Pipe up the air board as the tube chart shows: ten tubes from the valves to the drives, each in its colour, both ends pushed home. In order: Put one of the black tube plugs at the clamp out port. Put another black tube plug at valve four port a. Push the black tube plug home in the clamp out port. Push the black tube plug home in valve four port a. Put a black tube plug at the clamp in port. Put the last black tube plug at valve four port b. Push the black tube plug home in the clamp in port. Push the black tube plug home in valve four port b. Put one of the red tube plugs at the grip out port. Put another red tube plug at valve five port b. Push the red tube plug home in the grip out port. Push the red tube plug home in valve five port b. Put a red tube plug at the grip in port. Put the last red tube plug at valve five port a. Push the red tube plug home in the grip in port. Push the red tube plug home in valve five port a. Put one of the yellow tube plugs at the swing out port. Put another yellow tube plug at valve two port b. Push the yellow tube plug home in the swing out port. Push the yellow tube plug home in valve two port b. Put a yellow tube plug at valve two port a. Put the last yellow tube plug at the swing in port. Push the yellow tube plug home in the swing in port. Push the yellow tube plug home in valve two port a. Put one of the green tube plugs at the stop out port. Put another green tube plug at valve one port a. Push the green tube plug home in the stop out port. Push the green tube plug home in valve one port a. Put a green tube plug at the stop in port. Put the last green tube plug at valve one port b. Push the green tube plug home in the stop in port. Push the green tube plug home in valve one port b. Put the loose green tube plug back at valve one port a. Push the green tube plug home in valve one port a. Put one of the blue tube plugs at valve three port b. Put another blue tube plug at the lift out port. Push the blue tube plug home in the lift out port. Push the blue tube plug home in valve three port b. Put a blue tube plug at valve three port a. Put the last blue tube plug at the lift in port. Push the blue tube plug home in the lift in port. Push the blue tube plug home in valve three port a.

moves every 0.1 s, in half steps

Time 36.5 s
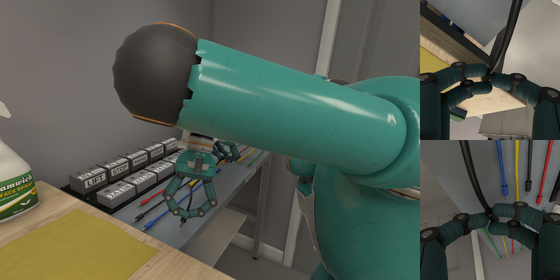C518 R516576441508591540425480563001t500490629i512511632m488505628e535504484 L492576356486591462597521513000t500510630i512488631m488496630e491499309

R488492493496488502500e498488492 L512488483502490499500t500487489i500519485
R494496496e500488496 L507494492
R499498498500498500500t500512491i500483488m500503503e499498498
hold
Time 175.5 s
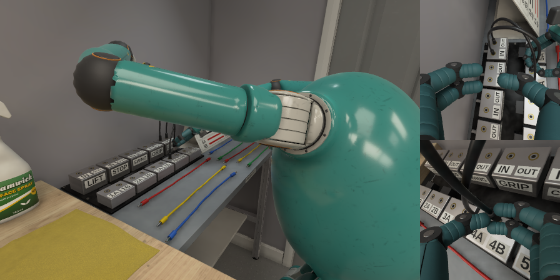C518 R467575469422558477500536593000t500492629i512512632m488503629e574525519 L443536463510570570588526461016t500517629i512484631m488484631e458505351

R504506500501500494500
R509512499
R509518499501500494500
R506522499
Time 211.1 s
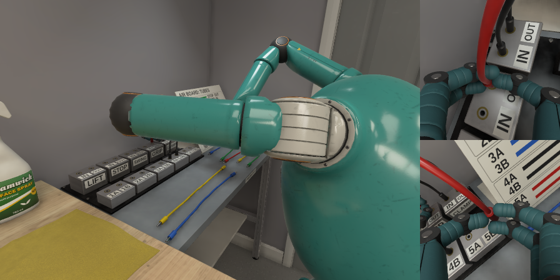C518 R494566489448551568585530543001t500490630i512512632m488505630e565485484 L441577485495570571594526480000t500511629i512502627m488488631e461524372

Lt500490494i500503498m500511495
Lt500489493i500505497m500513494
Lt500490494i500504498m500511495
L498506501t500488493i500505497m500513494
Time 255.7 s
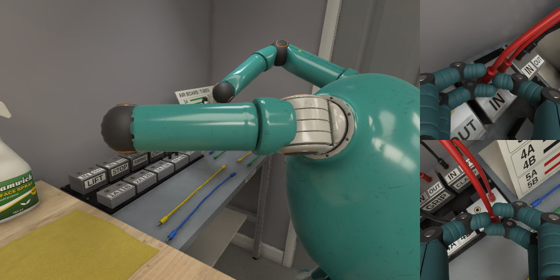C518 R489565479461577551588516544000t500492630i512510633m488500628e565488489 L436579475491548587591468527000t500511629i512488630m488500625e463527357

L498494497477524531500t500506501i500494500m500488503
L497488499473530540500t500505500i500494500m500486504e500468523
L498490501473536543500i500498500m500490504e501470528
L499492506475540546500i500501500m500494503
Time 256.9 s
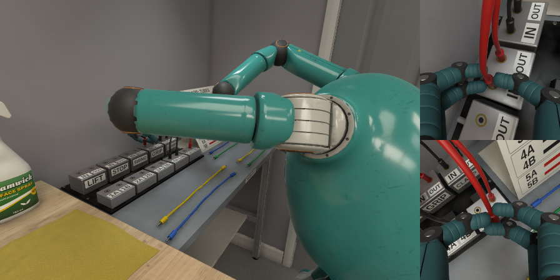C518 R489565479461577551588516544000t500492630i512510633m488500628e565488489 L436577476495570571594526480006t500513630i512490631m488489631e464520366

Li500506499m500499499
Li500506499
Li500506499
Li500505500
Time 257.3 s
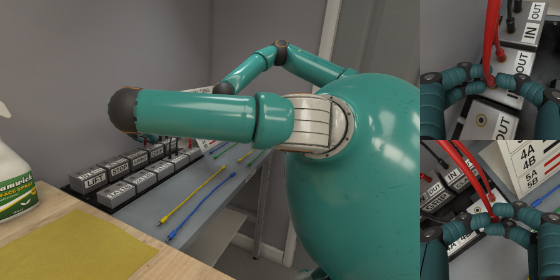C518 R489565479461577551588516544000t500492630i512510633m488500628e565488489 L436577476495570571594526480006t500514629i512495631m488488630e464520366

Li500506499
Lt500492496i500505496m500506497
Lt500485491i500509492m500512494
Lt500481487i500512490m500516491
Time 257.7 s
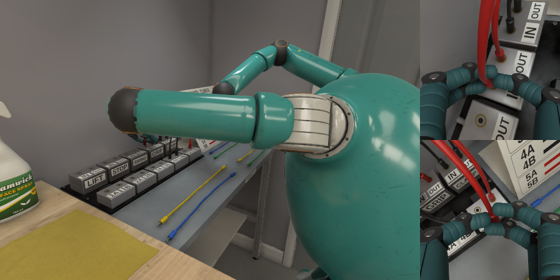C518 R489565479461577551588516544000t500492630i512510633m488500628e565488489 L436577476495570571594526480000t500511628i512501627m488488630e464520366

L500500500t500484489i500510493m500515492
Lt500487492i500506497m500513494
Lt500490495i500503499m500511496
Lt500492496i500502499m500510496
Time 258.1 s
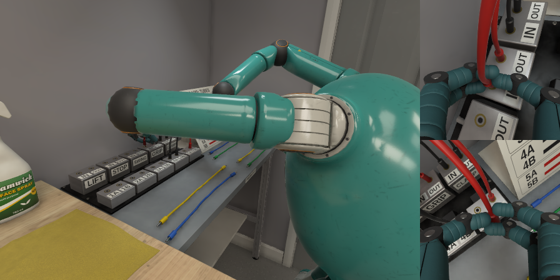C518 R489565479461577551588516544000t500492630i512510633m488500628e565488489 L436577476495570571594526480000t500510629i512502628m488488631e464520365

hold
Lt500491495i500503498
hold
L500504500
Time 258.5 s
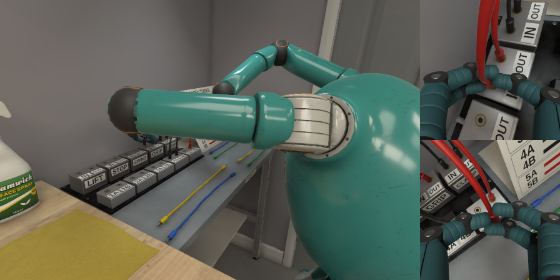C518 R489565479461577551588516544000t500492630i512510633m488500628e565488489 L436577476495570571594526480000t500510629i512501628m488488631e464520365

L500510500
L500514500t500490494i500504498m500511495
L498518501t500488493i500506497m500513494
L500520500t500487491i500507495m500514492
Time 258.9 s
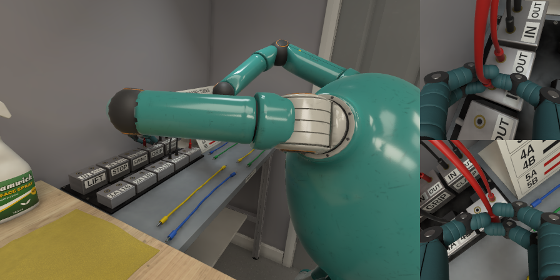C518 R489565479461577551588516544000t500492630i512510633m488500628e565488489 L436578476495570571594527480000t500510629i512502628m488488631e464521366

L499524498t500485489i500508494m500516491
L499528498t500484488i500510493m500517490
L499532498t500482487i500511492m500519489
L500532496i500510493
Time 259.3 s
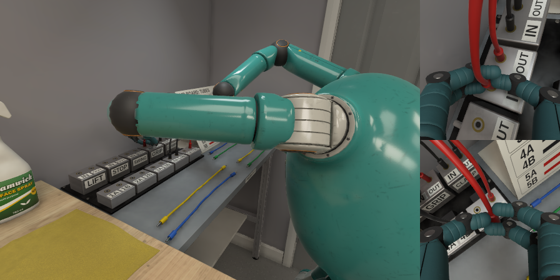C518 R489565479461577551588516544000t500492630i512510633m488500628e565488489 L436580476495569572594527480000t500509628i512504627m488488630e464522366

L500532496t500483488m500519491
hold
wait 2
Lt500485490i500506495m500517492
L499522494t500494495i500496499m500509496
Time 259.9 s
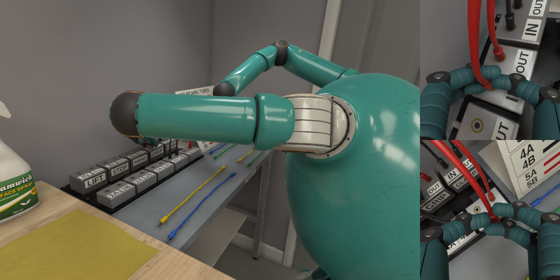C518 R489565479461577551588516544000t500492630i512510633m488500628e565488489 L436580476495569572594527481000t500509628i512504627m488488630e464522366

R497500502501500502500 L499518494t500505501i500486502m500499500
R496500500502500503500 L499514494t500508501i500482503m500496501
R492502498508500505500 L498504497t500509502i500482503m500496501
R486504497513500509500 L498494497i500482504
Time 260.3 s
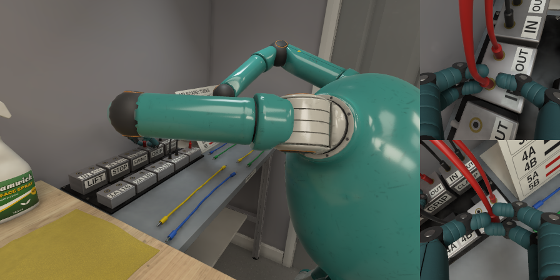C518 R488566479459574554588516545000t500492630i512510633m488500628e564488488 L436581476495570571594527480014t500516629i512487629m488484630e464522366

R482508497520500516500 L497488495t500502501i500486503
R477510498524500520500 L500482493i500496501
R474512495524498520500 L501476487i500502500
R470514497523498518500 L503472479i500505499m500501500
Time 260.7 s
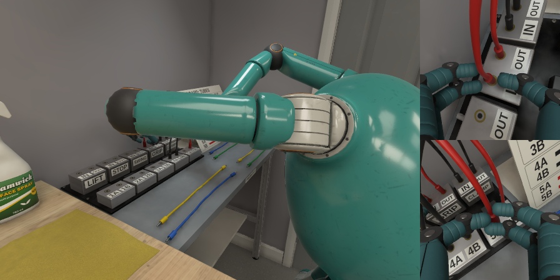C518 R482567479450557565585520548000t500492630i512510633m488500628e558491482 L436576474495570571594527480018t500517630i512481631m488483631e463520364

R471518502519500516500 L502462466i500504500
R469520507515500512500e475530471 L503450456
R471520511509500506500 L503434448
R474518511 L503422448
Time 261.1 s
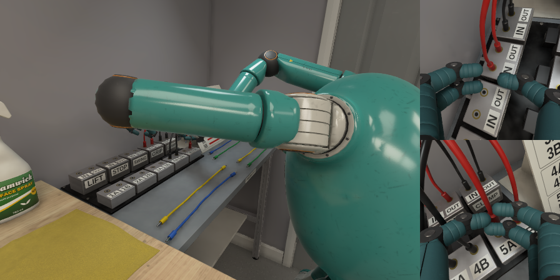C518 R476571481446547570584522550000t500492630i512510633m488500628e553497476 L437563464495570571594527480016t500517630i512484631m488484630e464514354

R482518509 L502412454
R488512507 L503404463e512458462
Rt500513490i500483490m500496497 L502406473e511458476
Rt500515489i500481489m500495496 L501418483
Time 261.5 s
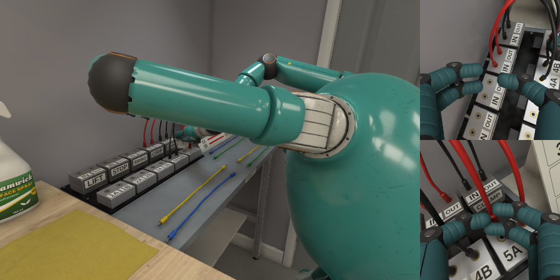C518 R474573482446547570584522550000t500492630i512510633m488500628e552500476 L437546457495570571594527480016t500517630i512484631m488484630e466505346

Rt500516487i500480488m500494495 L501440490
Rt500516488i500481489m500494496 L500462496
Ri500480488 L499480498
Rt500517487m500493495 L498494501
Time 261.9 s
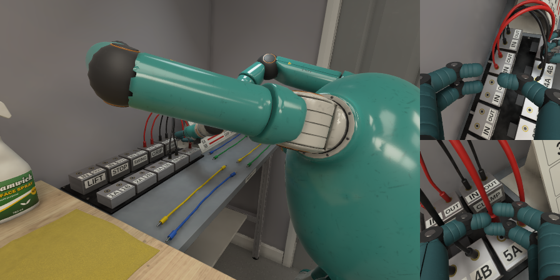C518 R474573482446547570584522550000t500493630i512510633m488500628e552500476 L437536456495570571594526480016t500517630i512484631m488484630e467502345

hold
Ri500479488
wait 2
R498502501 L500502500
Rt500514490i500482490m500496497
Rt500510493i500485492m500498499 L500502500
Rt500509494i500486493m500499499
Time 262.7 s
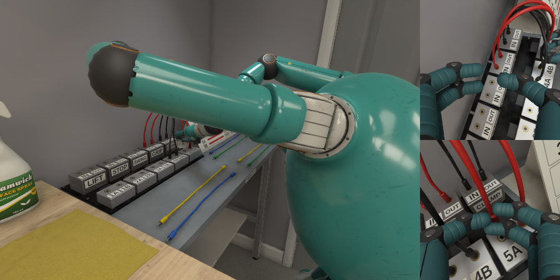C518 R474573482446547570584522550000t500493630i512511633m488500628e552500476 L437536456495570571594526480016t500517630i512484631m488484630e467502345

Rt500511492i500484492m500498498
Rt500513490i500483490m500497497
R501504497t500515489i500481489m500495496
R501510494t500516487i500480488m500493495
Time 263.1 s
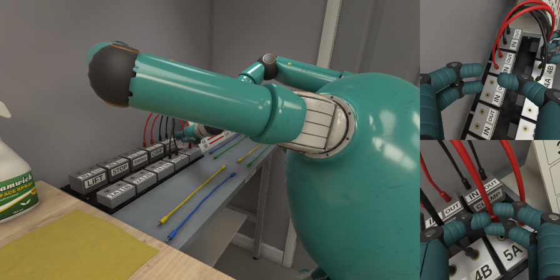C518 R474573482446547570584522550000t500493630i512511633m488500628e552500476 L437536456495570571594526480016t500517630i512484631m488484630e467502345

R505516492t500517486i500479487
R506520494
R504522495
R501518497
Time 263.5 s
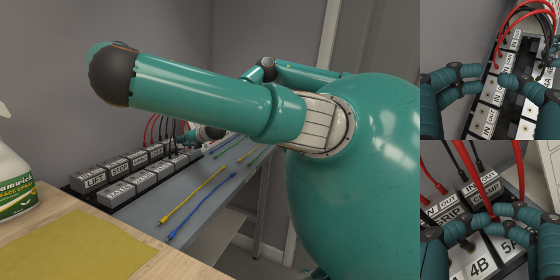C518 R475577480446547570584522550000t500493630i512511633m488500628e551503475 L437536456495570571594526480016t500517630i512484631m488484630e467502345

R500514500
R500514500
R500514500
R498512501
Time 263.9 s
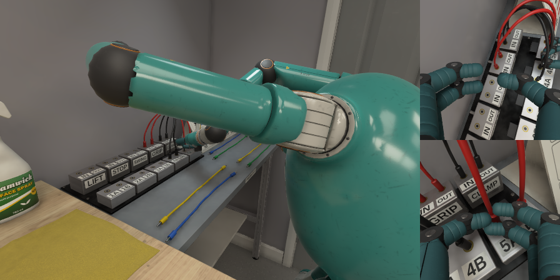C518 R475580480446547570584522550000t500493630i512511633m488500628e551505475 L437536456495570571594526480016t500517630i512484631m488484630e467502345

R500512500
R499514498
R499514498
R500514500
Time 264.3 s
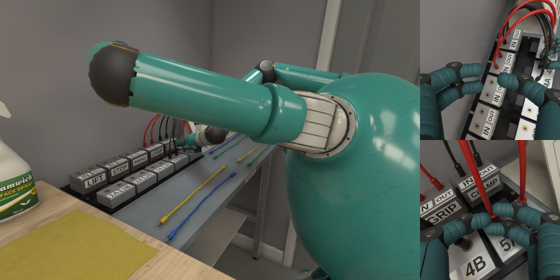C518 R475581480446547570584522550000t500493630i512510633m488500628e551506474 L437536456495570571594526480016t500517630i512484631m488484630e467502345

R500514500
hold
hold
R500506500t500517487i500480488
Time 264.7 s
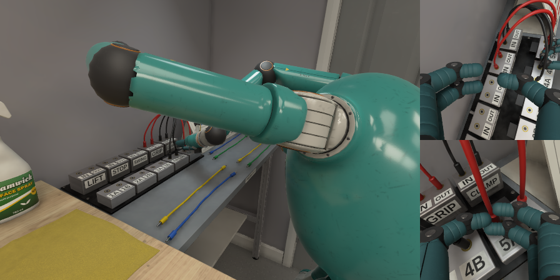C518 R475581480446547570584523550000t500493630i512511633m488500628e551506474 L437536456495570571594526480016t500517630i512484631m488484630e467502345

Rt500511491i500485491m500499498
R500504500501498497500t500499496i500496495m500508501
R500504500502494492500t500491499i500504497m500514502
R503502501503484479500t500490500i500506498m500515503
R503498501504472465500t500490501i500506498m500516505
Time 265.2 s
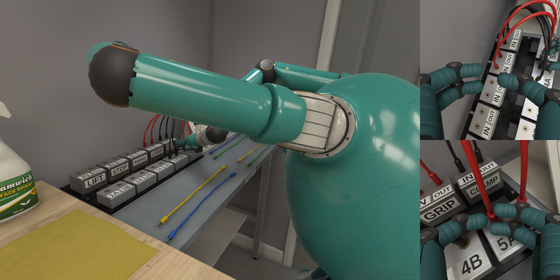C518 R475581480445550567582517555007t500487629i512513631m488509628e552504476 L437536456495570571594526480016t500517630i512484631m488484630e467502345

R501496502506462456500t500492501i500504499m500512503
R501498502511456453500i500501500m500506502
R498502501514454454500t500496501m500501500
R497502499516452457500m500497500 L499502498
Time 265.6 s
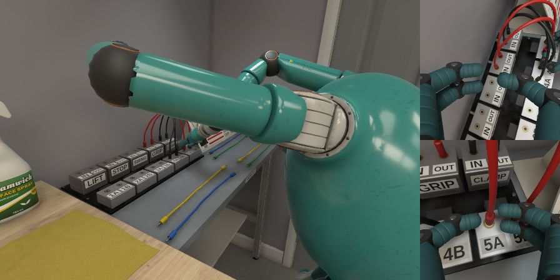C518 R475581481444562555566493575020t500481629i512517630m488519631e556497480 L437536456495570571594526480016t500517630i512484631m488484630e467502345

R496500500514460465500t500498501i500499500m500497499
R496504500510470475500t500503501i500496500m500496499
R496500500506484487500t500505500i500495500m500495499
R497500499t500505500m500495500
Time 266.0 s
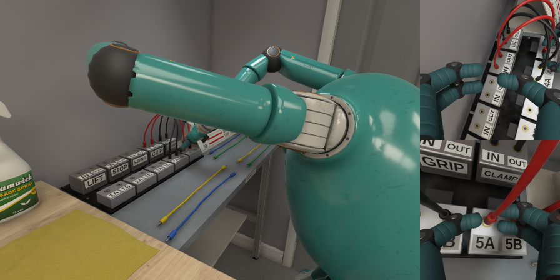C518 R474581481446570546540474588014t500483630i512514630m488515630e557493481 L437536456495570571594526480016t500517630i512484631m488484630e467502345

Rt500504500i500495500m500495500
Rt500503500i500495500m500495500
R500500500t500503500i500495500m500495500
Rt500504500i500495500m500500501
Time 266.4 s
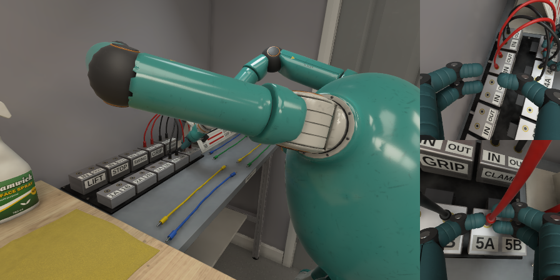C518 R474581481446570546540474588006t500487630i512510631m488510631e557493481 L437536456495570571594526480016t500517630i512484631m488484630e467502345

Rt500499500i500495500
Ri500494499m500500499
R498506501t500505497i500496497m500495497
R500512500t500513492i500491493m500490494
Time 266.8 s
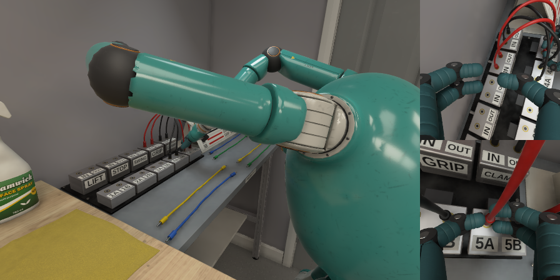C518 R474581481446570546540474588005t500486630i512507631m488510631e557494481 L437536456495570571594526480016t500517630i512484631m488484630e467502345

R501516497t500519487i500487490m500485491e493506493
R502522499t500519487i500486491m500483490
R501528502
R504532502
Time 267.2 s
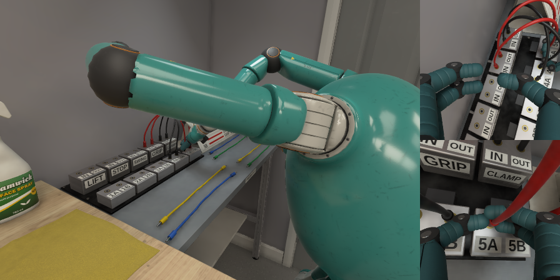C518 R474583480445570546540474588000t500491627i512500626m488513632e556494480 L437536455495570571594526480016t500517630i512484631m488484630e467502345

R505534504i500492496m500479488
R505536504
hold
hold
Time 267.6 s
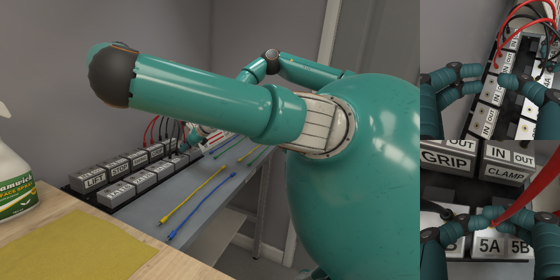C518 R473584480445570546540474588000t500491626i512500626m488514632e556496480 L437536455495570571594526480016t500517630i512484631m488484630e467502345

hold
R507524503t500513492i500495497m500481489
R507522503t500505498i500503501m500489494
R507516503t500495502i500512504m500499498
R507512503t500492503i500515504m500502498 L501498502
R507506503t500490503i500517505m500503499 L511498495496500500500
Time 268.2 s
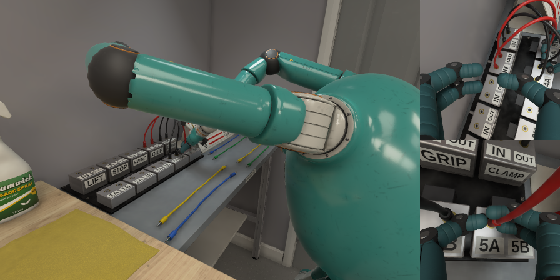C518 R474585480446570546540474588006t500487628i512505626m488515631e556496480 L438536455495571571594526480016t500517630i512484631m488484630e467502345

R507498503i500518505 L525498487489500502500
R507490503t500494502i500517505 L546498479482498504500
R508484502t500494502i500517505 L564498470475496506500
R513476494 L582498458468496508500e515464490
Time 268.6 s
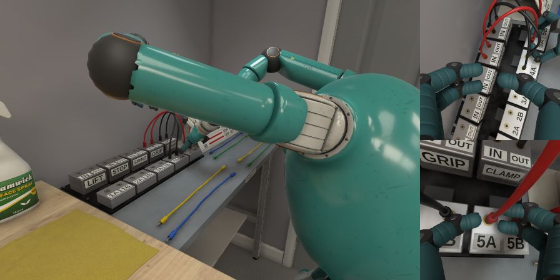C518 R475582480446570546540474588022t500481630i512522632m488516630e557494480 L449536450491580560594527478016t500517630i512484631m488484630e469499343

R520470487502500499500t500501500i500503501 L594504451462496507500e513460499
R534460486500496493500i500499500 L594512451459494509500
R546448487499494487500i500494499 L591522453457494510500
R564452497499490475500i500493498m500499500 L585548459456494509500
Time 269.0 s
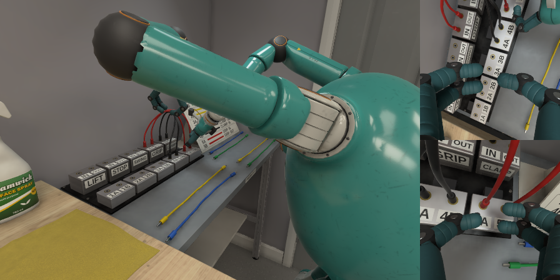C518 R484573477449574544535471589020t500482630i512521632m488517630e561485481 L468540439483593533593526474016t500517630i512484631m488484630e471491344

R577452506499486465500t500501500i500494499 L577562464458494508500
R593466513497484457500e533466512 L570578468458494508500e497492570
R603482518496482453500e559460534 L564590470456494509500
R614500523495478451500 L562594471456494509500
